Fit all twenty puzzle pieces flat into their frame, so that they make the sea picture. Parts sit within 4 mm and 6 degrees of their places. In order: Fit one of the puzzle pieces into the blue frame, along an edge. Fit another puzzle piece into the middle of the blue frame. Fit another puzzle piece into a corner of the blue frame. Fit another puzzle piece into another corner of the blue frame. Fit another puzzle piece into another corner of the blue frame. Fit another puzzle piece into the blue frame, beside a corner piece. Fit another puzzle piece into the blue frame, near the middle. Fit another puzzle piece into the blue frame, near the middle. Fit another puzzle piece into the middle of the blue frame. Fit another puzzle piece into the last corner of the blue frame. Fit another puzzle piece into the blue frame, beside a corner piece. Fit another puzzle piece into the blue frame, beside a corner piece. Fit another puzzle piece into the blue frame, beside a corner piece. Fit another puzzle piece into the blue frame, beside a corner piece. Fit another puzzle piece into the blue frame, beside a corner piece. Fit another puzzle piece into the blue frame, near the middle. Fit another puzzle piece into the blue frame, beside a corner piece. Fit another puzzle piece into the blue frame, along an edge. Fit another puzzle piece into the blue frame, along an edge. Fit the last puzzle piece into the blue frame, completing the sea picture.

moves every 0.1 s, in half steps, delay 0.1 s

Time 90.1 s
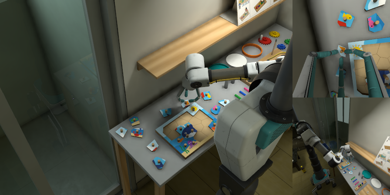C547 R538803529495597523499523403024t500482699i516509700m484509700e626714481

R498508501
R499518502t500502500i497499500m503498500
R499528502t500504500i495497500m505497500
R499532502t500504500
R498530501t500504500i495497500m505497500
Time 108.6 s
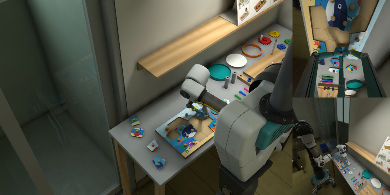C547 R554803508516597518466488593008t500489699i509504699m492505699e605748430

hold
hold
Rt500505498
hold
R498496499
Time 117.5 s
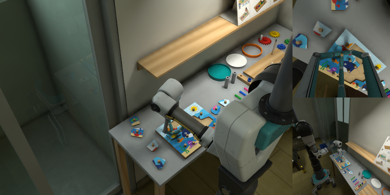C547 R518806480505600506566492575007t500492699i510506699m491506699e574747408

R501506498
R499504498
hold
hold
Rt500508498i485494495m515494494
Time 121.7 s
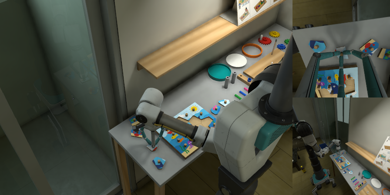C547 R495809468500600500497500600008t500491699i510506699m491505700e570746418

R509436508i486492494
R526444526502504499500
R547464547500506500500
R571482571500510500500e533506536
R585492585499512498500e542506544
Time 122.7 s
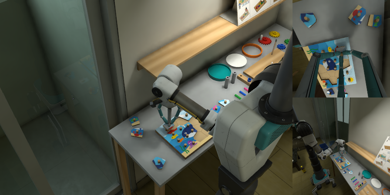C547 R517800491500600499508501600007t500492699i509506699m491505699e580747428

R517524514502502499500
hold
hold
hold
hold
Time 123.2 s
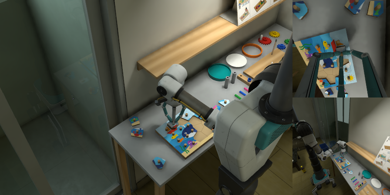C547 R520804494500600500509500600007t500492699i509506699m491505699e581747429

R499502496506502498500
R499506496508506498500
R499508496508506498500
R499510496
R498510499
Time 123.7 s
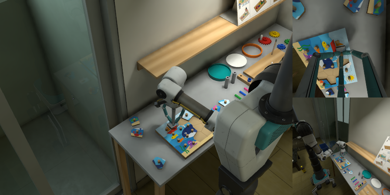C547 R520805494501600504512496599007t500492699i509506699m491505699e582748427

R497510497
R497508497
R499506496
hold
R499500498t500509497i486493494m515493493
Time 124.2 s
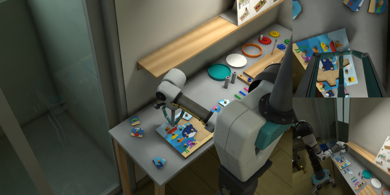C547 R520807494501600504512496599007t500492699i509506699m491505699e582748427

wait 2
R499500498t500504498i493496497m507496497
Rt500501500i500500501m500500501
Rt500499500i501500500m499500500
Rt500498500i501501500m499501500
Rt500498500i502501500m499501500
R499496498t500497500i502501500m498501500
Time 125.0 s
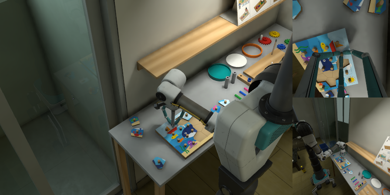C547 R519807494501600504512496599011t500489699i511507699m490506699e582748427

R499488498t500494500i505503500m495503500
R499480496i503502500
R494472495500496500500i502501500
R486468489500492500500t500499500
R467472480499482498500
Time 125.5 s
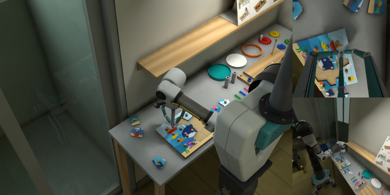C547 R519805494501600504511496599022t500483699i515509699m485509700e581748427

R442480471499470498500
R410490470501456498500
R387496477501446498500
R372496496501438498500
R368496518499436498500
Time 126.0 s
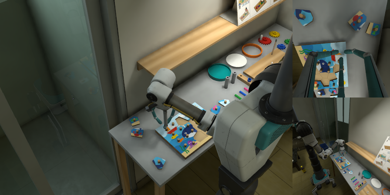C547 R504802489502600504484496599022t500483699i515509699m484509700e572744433

R373496542499434498500e416444591
R384498559499436498500
R403500566499444498500
R422502562500452500500
R446504545500466500500
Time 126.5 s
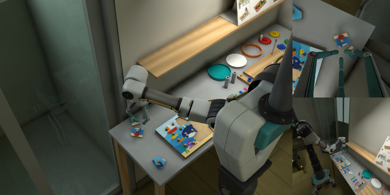C547 R479802499503600505443498582022t500483699i515509699m484509700e554732450

R469504528501480502500
R484502511501490502500
hold
hold
hold
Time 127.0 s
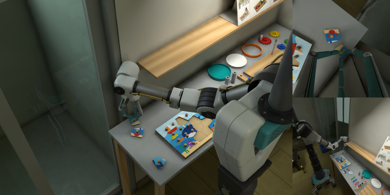C547 R473803504502600505433497574022t500483699i515509699m484509700e550728453

hold
R500506500
R501516502
R501526502
R500532500t500501500i498499500m502499500
R499528498t500504500i496498500m504498500
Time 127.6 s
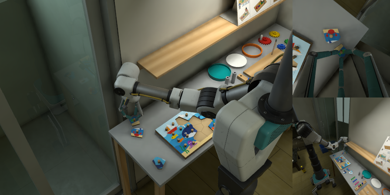C547 R474806505502600505433497574022t500483699i515509699m485509700e550727453

R499522496i496498500m504498500
Rt500504500i496498500m504498500
Rt500504500i496497500m504497500
R501500498i496497500m504497500
R501496498t500504500i496497500m505497500
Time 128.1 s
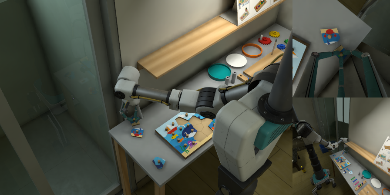C547 R473810505501600505433497574010t500489699i510506700m490506700e549727453

R501484498t500502499i496497498m505497498
R501466498t500506497i490495495m510495495
R505446494t500510496i486492493m514492493
R513434488500498500500i487493494m513493494
R536444475500496500500
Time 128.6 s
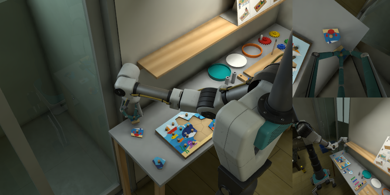C547 R474803504501600505433497574007t500490699i508505699m492505699e551728452

R561462459500492500500
R594482443499488498500e596558472
R616490433499486498500e617562464
R632496430499484498500e630560460
R639498432498484499500e636552458
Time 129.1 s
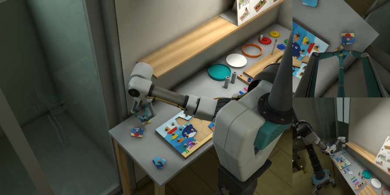C547 R492799494501600505427497569007t500490699i508505699m492505699e571740446

R643498439498484499500
R647498446498482499500
R649498454499482498500
R652498464499482498500
R653498476499484498500
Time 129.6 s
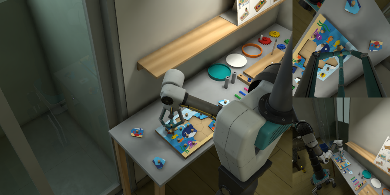C547 R523799484500600505420497559007t500490699i508505699m492505699e601746438

R652498487498484499500
R647498496498484499500
R637500506499484498500
R613508509499488498500
R582518509499490498500
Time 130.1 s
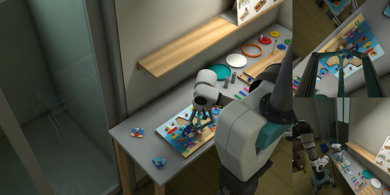C547 R553799483499600504413498550007t500490699i508505699m492505699e630742434

R547524505
R521524502
hold
hold
hold
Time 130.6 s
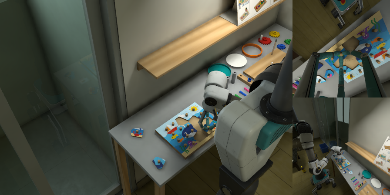C547 R559803485500600504412498548007t500490699i508505699m492505699e635740433

hold
R498500501501500502500
R497500503
R497504503502498501500
R498506501
R499508498
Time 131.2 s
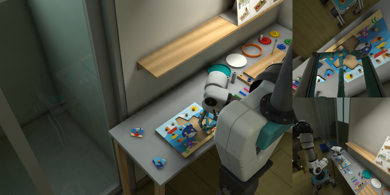C547 R558804485499600504412497547007t500490699i508505699m492505699e635740433

R499508496
R501510496
R501510496
R501510498
R501506498
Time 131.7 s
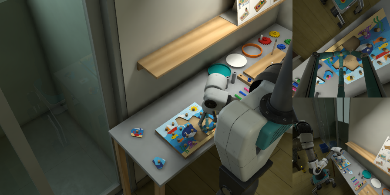C547 R558807485499600505412497547007t500490699i508505699m492505699e635740433

R501504498
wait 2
Rt500507497i491494496m509494496
Rt500502499i497498499m503498499
Rt500499500i501500500m499500500
Rt500499500i501501500m499501500
Rt500498500i501501500m499501500
R499498498t500497500i502501500m498501500
R499490498t500496500i503502500m497502500
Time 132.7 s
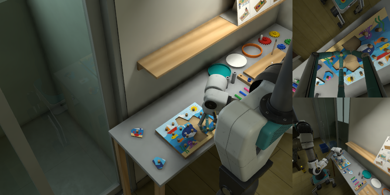C547 R559807485499600505412497547012t500488698i510506699m490506699e636740433

R499482498i503502500m496502500
R505472503500496500500t500498501i503501500m497502500
R515466508500486500500t500498501i502501500
R538470524498464499500
R566480541497438497500
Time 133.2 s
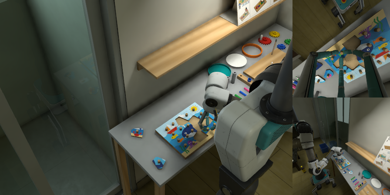C547 R560803486499600505410497543021t500483699i515508699m485508699e638737435

R596490564497412497500
R614496577495394497500
R615498579495392497500e601380581
R601502568495404497500
R570502548498430499500
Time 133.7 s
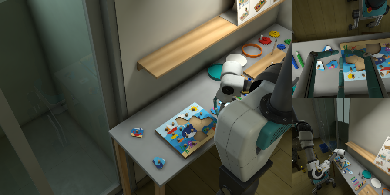C547 R580802500500600501402500480022t500483699i515509699m485509699e658717451

R544502529498456499500
R520500511
R507500502500492500500
R502498499
hold
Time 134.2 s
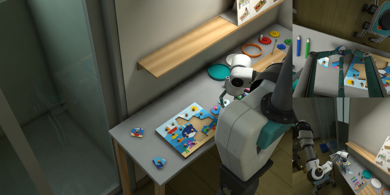C547 R588803505500600500410500456022t500483699i515509699m485509699e662711455

hold
hold
R499508498
R498518501
R498528501
R498530501t500502500i498499500m502499500
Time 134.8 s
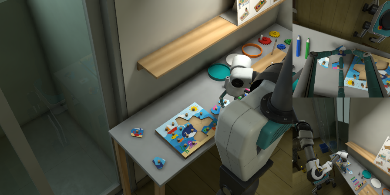C547 R588805505500600500410500456022t500483699i515509699m485509699e661712455

R499528498t500505500i496498500m504498500
R499520496m504498500
R499512496t500505500i496498500m504498500
Rt500505500i497498500m504497500
R499500498t500505500i497498500m504497500
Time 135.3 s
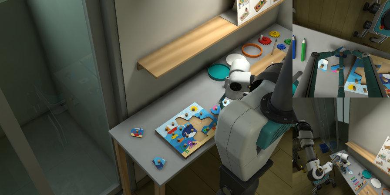C547 R587810506500600500410500456011t500489699i510506699m490506699e659714454

R499496498t500501499i499499499m502499499
R499482498t500505498i493496497m506496497
R499466496t500509496i488493495m511493495
R494446495500502500500t500511496i486492495m514492494
R485436492500506500500i487493495
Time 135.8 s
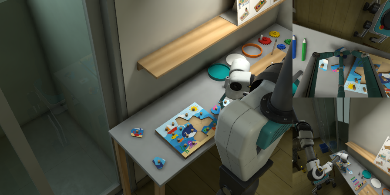C547 R587807506500600500410500456007t500491699i509505699m491505699e661712455

R457444481500514500500
R426462469500524500500e462542497
R393482456500534500500i488492495e426578488
R368492447500544500500
R358496444500546500500
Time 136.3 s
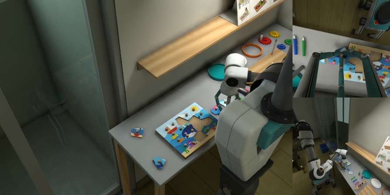C547 R575799501500600500405500470007t500491699i509505699m491505699e651721454

R361498445500546500500
R386508454500538500500
R415518467500528500500
R450524479500516500500
R476522488
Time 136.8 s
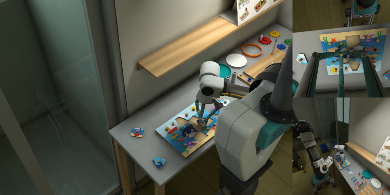C547 R551801491500600500400500497007t500491699i509505699m491505699e632735451

R492514494
hold
hold
hold
hold
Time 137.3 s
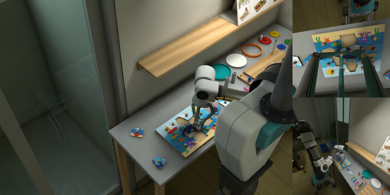C547 R549804491500600500400500499007t500491699i509505699m491505699e631735450

R502500501502498501500
R504500505503496503500
R504502505
R501502502
R499504498501500502500
hold
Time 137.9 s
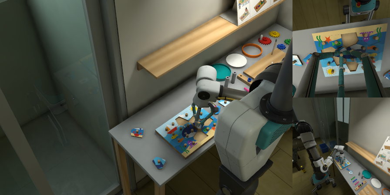C547 R549804492498600501400498497007t500491699i509505699m491505699e632735450

R499504498
R499506498
R499510496
R498510494
R498508494
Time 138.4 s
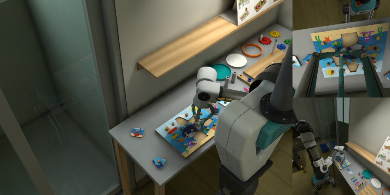C547 R549806492498600501400498497007t500491699i509505699m491505699e632735449

R498506494
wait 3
R499500498t500507498i490495496m511495496
Rt500502499i497498499m504498499
Rt500499500i501500500m499500500
Rt500499500i501500500m499501500
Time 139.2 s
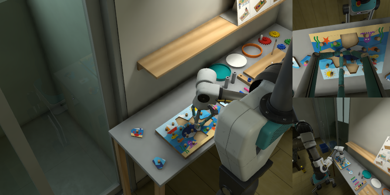C547 R549807491498600501400498497010t500489699i510506699m490506699e632735449

Rt500498500i501501500m498501500
R499496498t500498500i502501500m498501500
R501490496t500495500i504502500m496502500
R501480498t500495500m496502500
R504472501
R509466508500498500500i501501500
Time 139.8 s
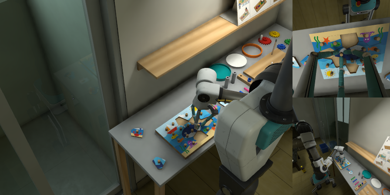C547 R549806491498600501400498497020t500484699i514508699m486508699e632735449

R524472524499496498500
R540480543499494498500
R558490562499492498500
R573494577499490498500e543464527
R581496585499490498500
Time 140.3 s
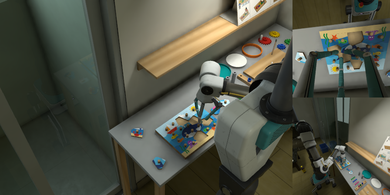C547 R556802499499600500400499494022t500483699i515509699m485509699e638730454

R584498586499490498500
R576500580499490498500
R563502567
R543504546502494499500
R526504526
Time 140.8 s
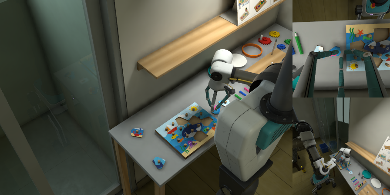C547 R572803516500600500401500487022t500483699i515509699m485509699e644723460

R514502511
hold
R500498500500500500500
R499498498
hold
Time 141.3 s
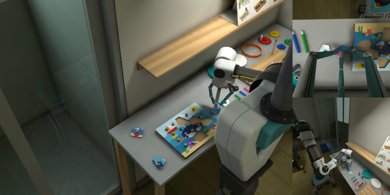C547 R574803518500600500401500486022t500483699i515509699m485509699e645722460

hold
R499506498
R498516501
R498526501
R500530500t500501500i498499500m502499500
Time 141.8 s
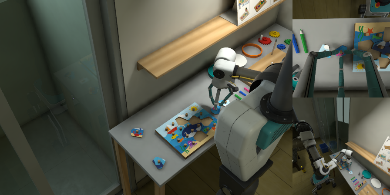C547 R574806519500600500401500486022t500483699i515509699m485509699e644723460

R499528498t500503500i496498500m504498500
R499522498
Rt500503500i496498500m504497500
Rt500503500i496498500m504497500
Rt500503500i497498500m504497500
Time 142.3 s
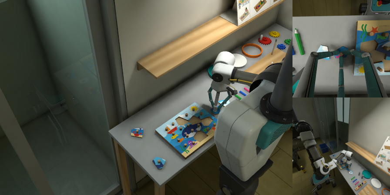C547 R574810519500600500401500486011t500487699i510506699m490505700e643724459

R501496498t500503501i496497500m505498500
R501482498t500501499i497498498m504498498
R501466496t500505498i491495497m509495496
R496446493500502500500t500510496i486493494m513492494
R489436482500506500500m513493494
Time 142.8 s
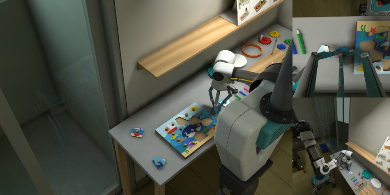C547 R574806519500600500401500486007t500488699i508505699m492504699e644723460

R475444464500518500500
R460462441500528500500i488492495e488524474
R445480418500540500500e473544458
R438492408499544498500
R444508414499540498500
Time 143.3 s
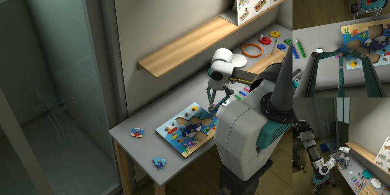C547 R566799507500600500400500506007t500489699i508505699m493504699e641728455

R455518432500532500500
R473524458500520500500
R486524479
hold
R499508496
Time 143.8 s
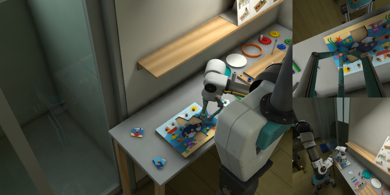C547 R560803498500600500402500521007t500489699i508505699m493504699e637733449

hold
hold
R499498496m511492495
hold
hold
R496498501
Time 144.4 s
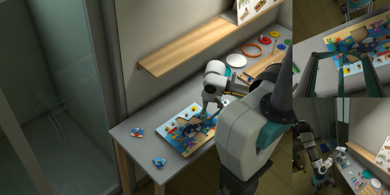C547 R560804498500600500402500521007t500489699i508505699m492504699e637733449

R495500504
R495502504498500501500
hold
R500502500
Rt500510496i488491494m512493495
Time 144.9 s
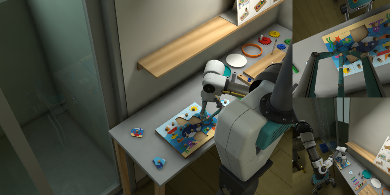C547 R559804499500600499402500521007t500489699i508505699m492504699e636734449

R499504498
R499506498
R499510496
R499510496
R501508496
